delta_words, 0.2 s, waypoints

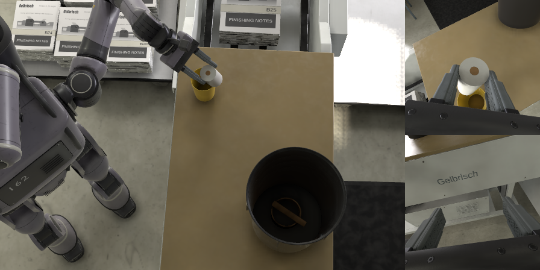R -673 1666 133, 87 47 -11, -12 0 -99, 94. L -58 1551 712, 69 65 -31, -60 28 -75, 43. Camera 2827, -4 94 32, 100 4 0

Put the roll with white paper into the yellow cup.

L left 10 up 4 away 13 tipnear 8 tipleft 4 close 10
